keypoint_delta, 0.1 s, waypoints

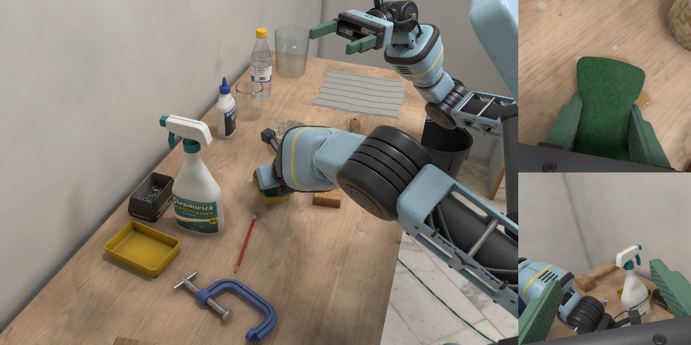R 149 360 882, -77 0 -64, -64 0 77, 90. L 33 695 830, -21 79 58, 94 1 33, 42. Camera 1594, 0 62 78, 100 0 0

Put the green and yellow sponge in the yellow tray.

R501501500498498501499499502 L499499500498502498506502501
